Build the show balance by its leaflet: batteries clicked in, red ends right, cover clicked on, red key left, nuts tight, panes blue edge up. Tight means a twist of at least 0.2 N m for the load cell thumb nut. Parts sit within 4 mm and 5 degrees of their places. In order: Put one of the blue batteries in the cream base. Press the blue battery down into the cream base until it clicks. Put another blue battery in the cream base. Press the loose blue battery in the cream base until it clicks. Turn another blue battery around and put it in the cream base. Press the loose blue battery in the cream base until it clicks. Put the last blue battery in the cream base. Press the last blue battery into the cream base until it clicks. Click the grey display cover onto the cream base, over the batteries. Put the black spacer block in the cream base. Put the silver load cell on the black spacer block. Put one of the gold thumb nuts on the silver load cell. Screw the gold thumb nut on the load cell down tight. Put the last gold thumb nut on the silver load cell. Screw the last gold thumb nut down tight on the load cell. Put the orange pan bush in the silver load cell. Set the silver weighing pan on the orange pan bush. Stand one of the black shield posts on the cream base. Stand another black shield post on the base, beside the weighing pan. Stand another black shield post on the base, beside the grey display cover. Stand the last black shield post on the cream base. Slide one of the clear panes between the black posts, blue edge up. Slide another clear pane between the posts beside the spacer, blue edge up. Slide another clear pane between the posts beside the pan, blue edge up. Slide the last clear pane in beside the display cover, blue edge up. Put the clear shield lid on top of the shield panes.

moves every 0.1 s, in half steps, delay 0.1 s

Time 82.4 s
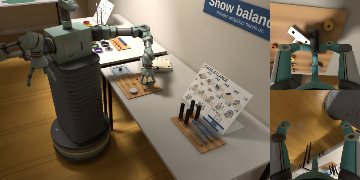C536 R375682527500600500576500565142t500418647i571541647m429541647e308645523 L530749630500600500586500448024t500521632i518490632m483491631e518669697

L540478653500526500500
L541478655500526500500
L539478656502526499500
L539478656502524499500i499503499
L538478654502524499500
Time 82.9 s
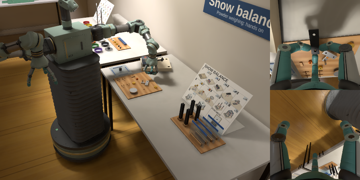C536 R375682527500600500576500565142t500418647i571541647m429541647e308645523 L539745663500600499574500433024t500521632i518490632m483491631e506670724

L538478654500526500500
L538478654500526500500e438518569
L539478656500526500500e446518557
L540478653502526499500
L537478652502526499500
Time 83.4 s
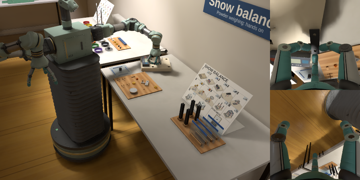C536 R375682528500600500576500565142t500418647i571541647m429541647e308645523 L548741696500600499561499421024t500521632i518490632m484491631e492673739

L533482635502522499500t500497499i497503498m502501499
L528488613502518499500i498503499
L519500578502514499500m501501500
L513508553502510499500
L506508528
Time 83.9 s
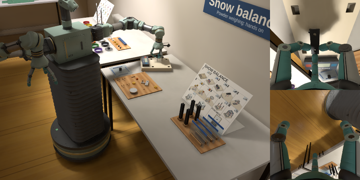C536 R375682528500600500576500565142t500418647i571541647m429541647e309645523 L554740719499600500550500413024t500520632i519490633m484491632e489672743

L500504513
hold
L497498499499500498500
L497496499
hold
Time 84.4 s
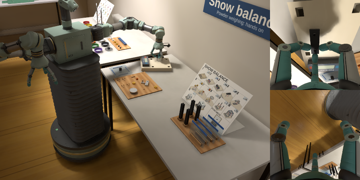C536 R375682528500600500576500565142t500418647i571541647m429541647e309645523 L555741721500600500549500413024t500521632i519490633m484491632e488672743

L497496499502498499500
L495494498503494497500e498510501
L495494498505492496500
L495494498
L496498499
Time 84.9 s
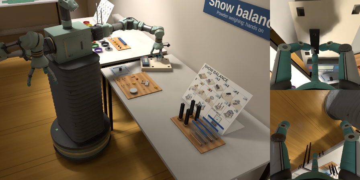C536 R375682528500600500576500565142t500418647i571541647m429541647e308644523 L554740720502600502552501415024t500521632i519490633m484491632e488674744

L497504499
L498508501
L498508501
L498506501
hold
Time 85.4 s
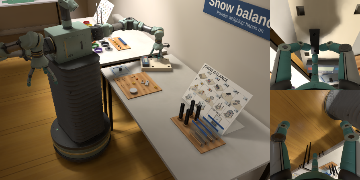C536 R375682528500600500576500565142t500418647i571541647m429541647e308644523 L554742720502600502552501415024t500520632i519490633m484491632e488674743

L497500499
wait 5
L497496499
hold
hold
L497504499
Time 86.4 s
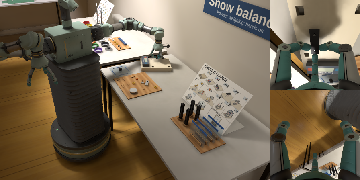C536 R375682528500600500576500565142t500418647i571541647m429541647e308644523 L554743720502600502552501415024t500520632i519490633m484491632e488674743

L497512499
L497516499
L497514499
hold
hold
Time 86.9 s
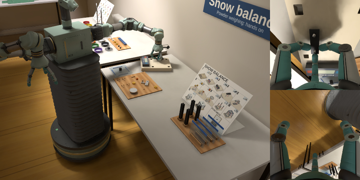C536 R375682528500600500576500565142t500418647i571541647m429541647e308644523 L554745720502600502553501415024t500520632i519490633m484491632e488674743

Li496504497
Lt500497499m501502499
Li495505497
hold
Lm502501499
L498500501
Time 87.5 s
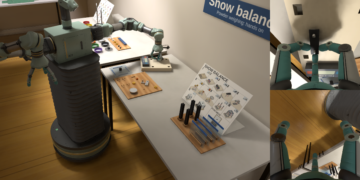C536 R375682527500600500576500565142t500418647i571541647m429541647e308644523 L554746720502600502552501415024t500520632i519489632m484491631e488674743

hold
L500500500
hold
L499500503
hold
L496500501
L496500499t500498499i496505497m501501500
Li497504498m500500501
L497496497
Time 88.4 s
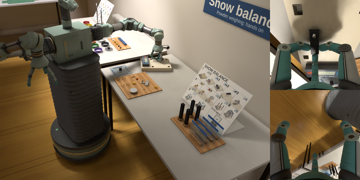C536 R375682528500600500576500565142t500418647i571541647m429541647e308644523 L554746720502600502552501415024t500520632i519490633m484491631e488674743

L499496496
L499496498m501501499
Li496504497
Li496505497m502501499
Li495505497m502501499
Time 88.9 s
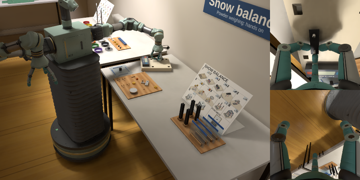C536 R375682528500600500576500565142t500418647i571541647m429541647e308644523 L554746720502600502552501415024t500520632i519490633m484491632e488674743

L498498501
hold
hold
Li497504497m500500499
Li496504497
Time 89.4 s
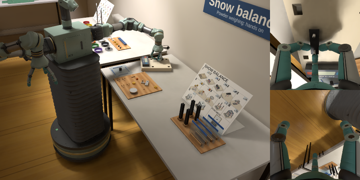C536 R375682528500600500576500565142t500418647i571541647m429541647e308644523 L554746720502600502552501415024t500520632i519490633m484491632e488674743

hold
L497498499m501500500
L497506499
L497514499
L497516499
L497514499
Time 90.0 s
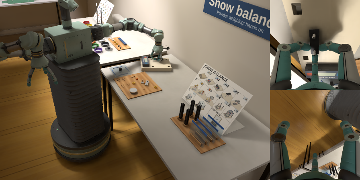C536 R375682528500600500576500565142t500418647i571541647m429541647e308644523 L554748720502600502552501415024t500520632i519489633m484491632e489674743

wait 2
Li496505497m502501499
Li495505497
hold
Li495506497
Lt500499499i498503498m501501499
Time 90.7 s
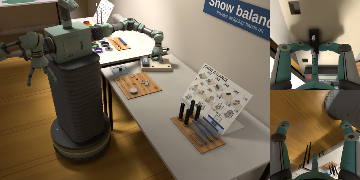C536 R375682528500600500576500565142t500418647i571541647m429541647e308644523 L554750720502600502552501415024t500520632i519489633m484491631e489674743

Lt500499500i499500500m500500501
Lt500502500i501499500m499499500
Lt500503500i503498500m497498500
Lt500505500i504498500m496498500
Lt500508500i507497500m493496500
Li504498500m493497501
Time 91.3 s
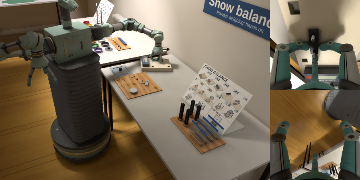C536 R375682527500600500576500565142t500418647i571541647m429541647e308644523 L554750720502600502552501415034t500525632i523487633m480488632e489674743

hold
hold
Lm499499500
L498490501m499499500
L498478501
L498458501
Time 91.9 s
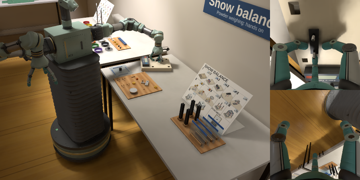C536 R375682528500600500576500565142t500418647i571541647m429541647e308644523 L554749720502600502552501415042t500529632i525486633m475486632e489674743

L498440501
L498436501
L497444499
L497462499
hold
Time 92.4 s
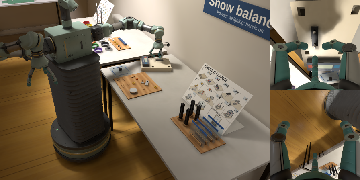C536 R375682528500600500576500565142t500418647i571541647m429541647e308644523 L554738720502600502552501415042t500529632i525486633m475486632e487672744

L498490501
Le500506500
hold
hold
hold
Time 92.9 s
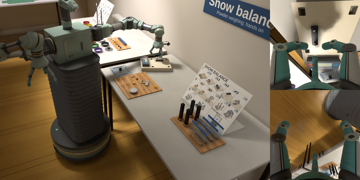C536 R375682527500600500576500565142t500418647i571541647m429541647e309645523 L554737720502600502552501415042t500529632i525486633m475486632e487673744

Lt500500501
Lt500506506i506497505m495497506
Lt500518512i520488513m481489514
Lt500539515i531482515m469482515
Lt500541509i535479509m465479509
Lt500531502i524486502m475485502
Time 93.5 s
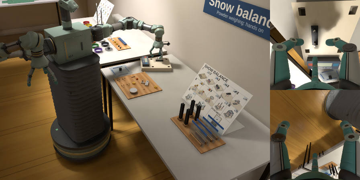C536 R375682528500600500576500565142t500418647i571541647m429541647e309645523 L554737720502600502552501415098t500557648i549472648m451472648e487673744

Lt500517498i516491498m484490498
hold
Lt500503499
L496494499t500495499i497501499m502502499
L491486486500502500500t500487499i490505499m509506499
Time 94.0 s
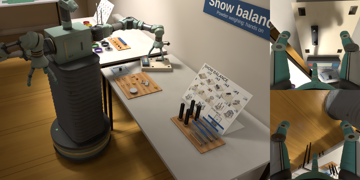C536 R375682528500600500576500565142t500418647i571541647m429541647e309645523 L554737720502600502552501415142t500581647i570460647m430459647e487673744

L484478467t500487499i491505499m509506499
L469482430500506500500t500490500i491506500m509505500
L454490395498508501500t500494500i490506500m510506500
L445500369498512501500t500496500i489506500m511506500
Re501500497 L441506358498512501500t500496500i492505500m509505500e532504471
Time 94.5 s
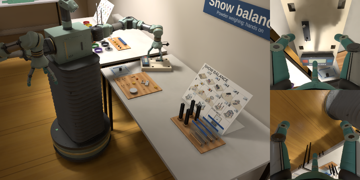C536 R375682528500600500576500565142t500418647i571541647m429541647e309645523 L549735707502600502549501413112t500565647i555468647m445468647e489672743

L437510355498512501500t500494500m504502500
L437510355498512501500t500493500m502501500
L437512355498512501500t500501500i494503500m505503500
L437512355499512503500t500501500i499500500m501501500
L437512353499512503500t500501500i498501500m502501500
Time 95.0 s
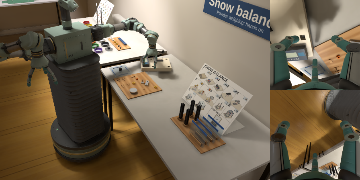C536 R375682527500600500576500565142t500418647i571541647m429541647e309645523 L536737676502600501541500409096t500560647i547473647m453473647e499671733

L437510355496512501500t500496500i502499500m498499500
L439510358496512501500t500496500
Re504500499 L442510368496512501500e562484393
L453508393498510501500
L467504425
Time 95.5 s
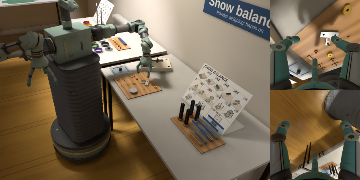C536 R375682527500600500576500565142t500418647i571541647m429541647e309645523 L524741645500600500533500406096t500557647i548472647m452472647e513668712

L481500460498504501500
L490500484498502501500
L497498497
hold
hold
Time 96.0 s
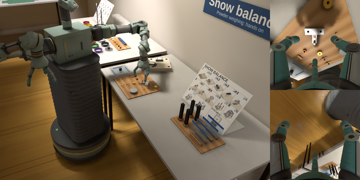C536 R375682528500600500576500565142t500418647i571541647m429541647e309645523 L520741638500600500531499405096t500556647i548472647m451472647e515667707

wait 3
L499498503
hold
hold
L507518502
L515538501
L520552501
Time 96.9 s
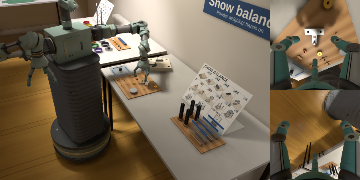C536 R375682527500600500576500565142t500418647i571541647m429541647e309645523 L521743638500600500531499405096t500556647i548472647m451472647e515668706

L515554501
L509546501500500500500
L504536501
L501522502
hold
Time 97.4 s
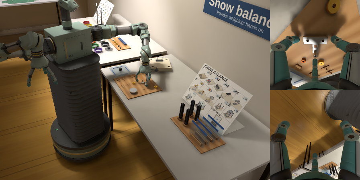C536 R375682527500600500576500565142t500418647i571541647m429541647e309645523 L524753638500600500531500405096t500556647i548472647m451472647e516671704

hold
L498498501t500496500i496502500m504502500
Lt500488500i490506500m510506500
Li490506500m510506500
Lt500490500i490506500m510506500
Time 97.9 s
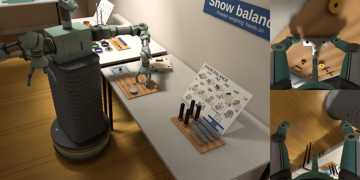C536 R375682527500600500576500565142t500418647i571541647m429541647e309645523 L524754638500600500531500405084t500549647i543475647m456475647e516671704

Lt500497500m510506500
Lt500502500i501500500m510506500
Li501500500m510506500
Lt500494499i495504499m500500499
Lt500490498i490506498m503502498
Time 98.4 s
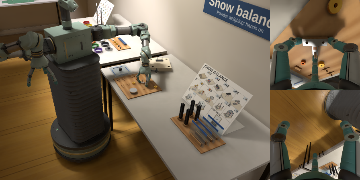C536 R375682527500600500576500565142t500418647i571541647m429541647e309645523 L524754638500600500530500405071t500548647i541476647m470483647e516671704

Lt500488498i487508497m506503497
Li488509498
Lt500491499m505503499
Li490510499m505502499
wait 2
L498482501
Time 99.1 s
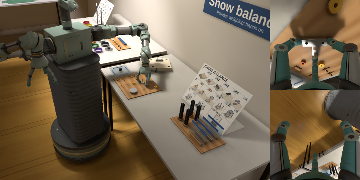C536 R375682527500600500576500565142t500418647i571541647m429541647e309645523 L524754638500600500531500405067t500545646i538475646m471483645e516671704

L499468503500498500500
L505460513500492500500i490511498
L513462529500480500500
L526466561500462500500
L539470590502442499500
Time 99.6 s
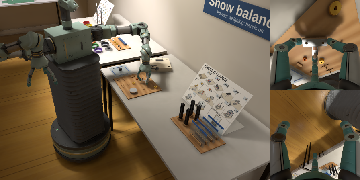C536 R375682527500600500576500565142t500418647i571541647m429541647e309645523 L526748641500600500537500407067t500545646i539476647m471483645e514670709

L549472614502426499500
L556472627502418499500
L558472632502414499500
L559474634502412499500
L559474634502412499500
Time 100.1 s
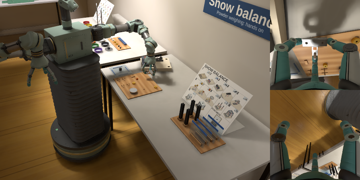C536 R375682528500600500576500565142t500418647i571541647m429541647e309645523 L537743665500600501581500441067t500545646i539476647m471483645e503670728

L557474635502412499500
L557472635502412499500i490512497m505501499e460508542
L557472635503412497500e466508536
L558472632503414497500e476510523
L554474627503416497500
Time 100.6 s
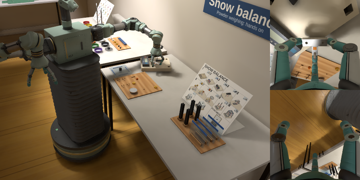C536 R375682528500600500576500565142t500418647i571541647m429541647e309645523 L550738694500600501600500503067t500545646i539477647m472483645e494672738

L548480610502428499500
L539486590501440497500
L525498563502458499500
L515506541503472497500
L508508523
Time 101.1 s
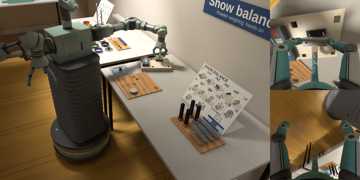C536 R375682528500600500576500565142t500418647i571541647m429541647e309645523 L559735715499600502587500548067t500545646i540477646m472483645e493672738

hold
L499498503
Li490510498m503502500
L497496499500500500500
hold
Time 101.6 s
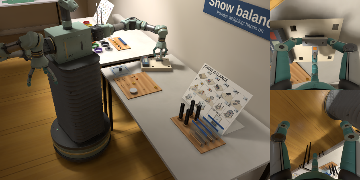C536 R375682528500600500576500565142t500418647i571541647m429541647e309645523 L560736717500600503586498552067t500545646i540477647m471483646e493672738

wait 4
L496494499
hold
L496496499
hold
hold
